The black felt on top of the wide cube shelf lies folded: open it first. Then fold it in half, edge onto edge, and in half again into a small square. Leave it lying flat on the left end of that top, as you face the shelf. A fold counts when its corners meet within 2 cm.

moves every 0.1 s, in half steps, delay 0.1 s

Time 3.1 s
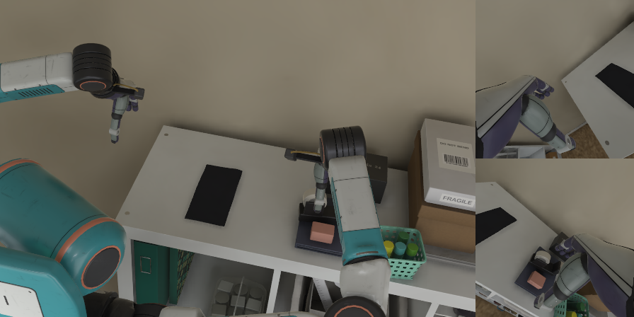C540 R566710475500600500521500598093t515490622i521603619m504605623r487605619l472601598e566692375 L460701509500600500479500402093t515510622i521397619m504395623r487394619l472398598e376679482

hold
R499494498 L499494498
R499484498e499486498 L499484498e507506512
R499470498e500470497 L500470497e514504520
R500456500e499456498 L502458499e514492517
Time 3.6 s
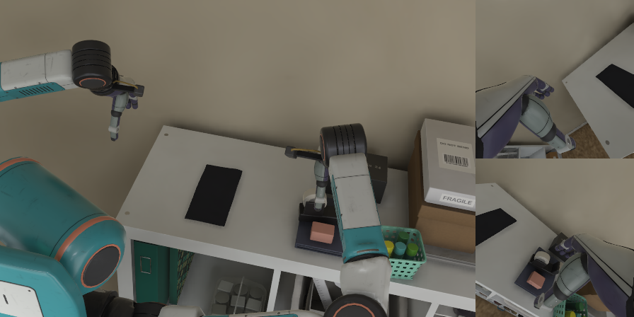C540 R566708475500600500521500598093t515490622i521603619m504605623r487605619l472601598e565691375 L460698509500600500479500402093t515510622i521397619m504395623r487394619l472398598e377679482

R502448499e496448498 L499448498e515482511
R500448497e496450498 L499450498e513478510
R499452498e499452498 L500454500e511476507
R498458501e499456498 L500458500e508474506
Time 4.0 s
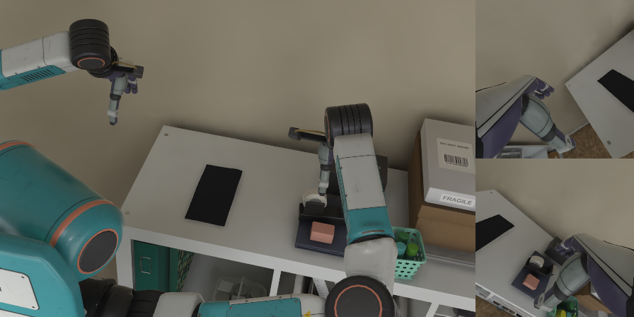C540 R566697475500600500521500598093t515490622i521603619m504605623r487605619l472601598e565680375 L460687509500600500479500402093t515510622i521397619m504395623r487394619l472398598e380676485

R498458501e499454498 L500456500e509474505
R499458498e499456498 L499458498e509474505
R499458498e499458498 L499458498e509474505
R500460500e500460500 L500460500e509476505
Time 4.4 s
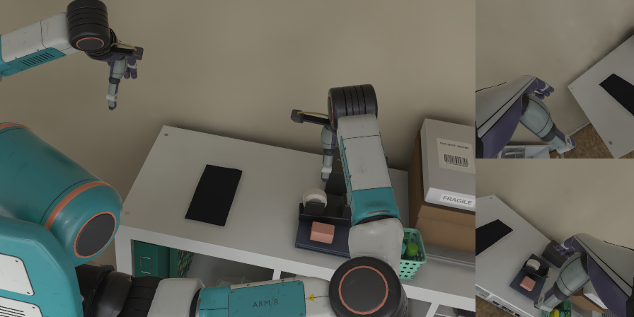C540 R566688475500600500521500598093t515490622i521603619m504605623r487605619l472601598e564670374 L460678509500600500479500402093t515510622i521397619m504395623r487394619l472398598e382670487

R500462500e500460500 L500462500e509478505
R500462500e499460498 L500464500e511482507
R500468500e502466499 L500468500e512486508
R500480500e504476499 L500480500e510496509
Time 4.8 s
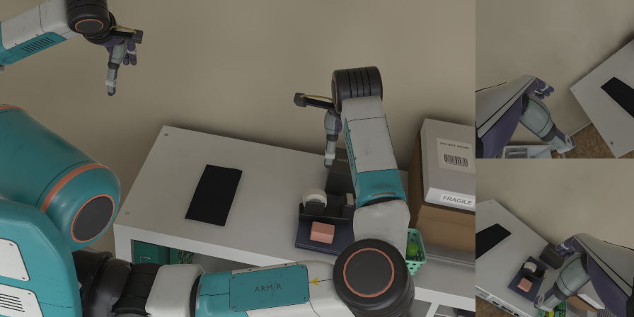C540 R566679475500600500521500598093t515490622i521603619m504605623r487605619l472601598e564661374 L460670510500600500479500402093t515510622i521397619m504395623r487394619l472398598e384665488

Le509506508
hold
hold
hold
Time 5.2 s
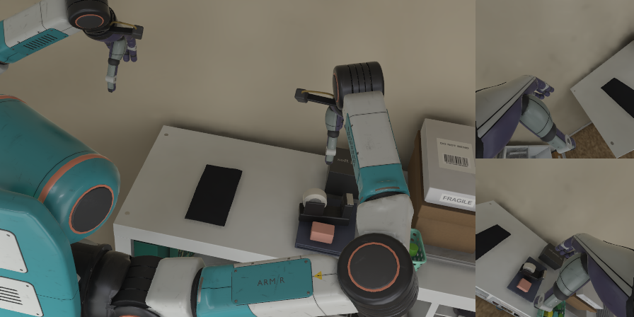C540 R566678475500600500521500598093t515490622i521603619m504605623r487605619l472601598e565658374 L460669510500600500479500402093t515510622i521397619m504395623r487394619l472398598e386666489

hold
hold
Ri501500500r500495501l500499500
Rm501500500r500474502l501486506
Ri502500500m502500500r501442488l504458504
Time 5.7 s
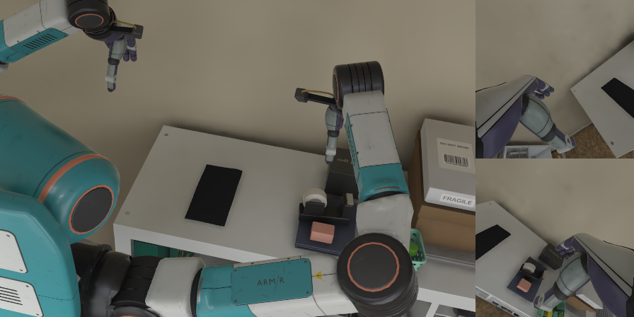C540 R566678475500600500521500598093t515490622i521603619m504605623r487604620l472601599e565658374 L460668510500600500479500402093t515510622i521397619m504395623r487394619l472398598e386666489

Rm502500500r503436465l508440486
Rr504455461l509447469
Rr503481469l506471471
Rr501496490l503492483
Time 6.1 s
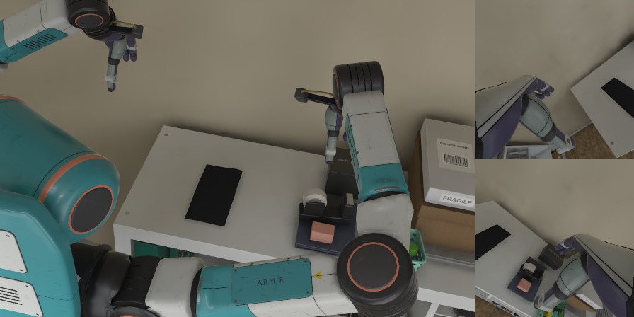C540 R566678475500600500521500598093t515490622i523603619m506605623r490536593l478542591e565658374 L460668510500600500479500402093t515510622i521397619m504395623r487394619l472398598e386666489

Rr500499497l501499494
Rr500499497l501499496
Rr500499496l501499497 Li501500500r500505502l500501500
Li502500500m501500500r500526502l501514506
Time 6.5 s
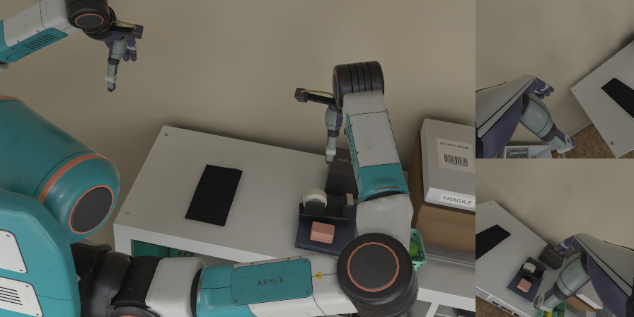C540 R566678475500600500521500598093t515490622i523603619m506605623r491532580l481533572e565658374 L460668510500600500479500402093t515510622i521397619m504395623r487395619l472398598e386665489

Lm502500500r501558488l504542504
Rl501500500 Li502500500r503564464l508560486
Lr504546458l508553469
Lr503519473l507529469
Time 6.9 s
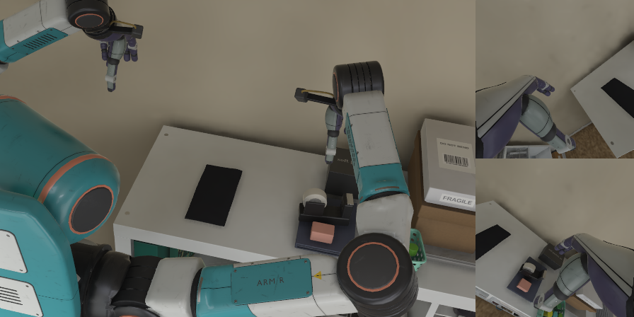C540 R566678475500600500521500598093t515490622i523603619m506605623r491531579l482532571e565658374 L460668510500600500479500402093t515510622i524397619m506395623r489459601l477450598e386665489

Lr501504491l503508485
Lr500501497l502501497
R494504499500496500500t500503500i500498501m500497500 L502504499502504499500t500497500i500502501m500503500r500501495l501501496
R483512504500488500500t500507500i500494502m500493500 L504512499503510497500t500493500i500505502m500507500r500501495e480500498
